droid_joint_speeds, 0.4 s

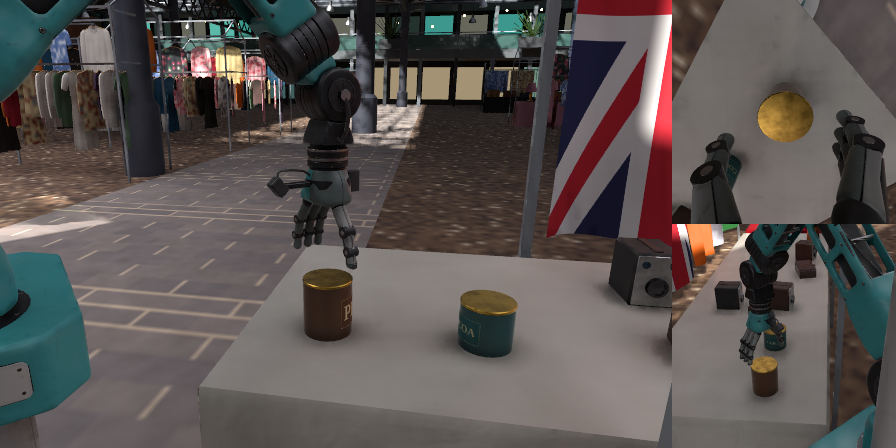R joints 3 38 108 0 34 -93, 487 -22 139, 0 0 -100, 0 100 0, 105, tips 0 -61 122, 19 59 123, 0 59 123, -19 59 123. Camera 105 -600 374, 54 79 -27, 83 -56 0

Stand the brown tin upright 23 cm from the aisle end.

[-0.01, 0.09, 0.02, 0.00, -0.11, 0.01, 0.02, 0.000, 0.000, 0.000, 0.000, -0.003, 0.000, 0.000, -0.003, 0.000, 0.000, -0.003, 0.000]
